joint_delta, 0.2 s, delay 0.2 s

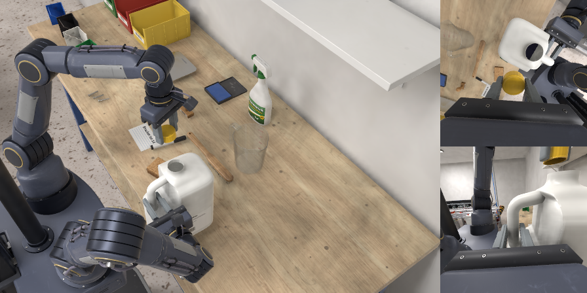R joints 52 19 13 127 44 90 27, 279 -175 238, 0 100 0, 100 0 3, 25. L joints -57 38 -9 58 -7 99 159, 379 -106 381, 0 0 -100, -94 -35 0, 46. Torso joints 593. Camera 70 -844 1218, 36 56 -75, 83 -55 -1

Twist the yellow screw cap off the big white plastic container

R502500502499501505484475 L568407459646479424459490
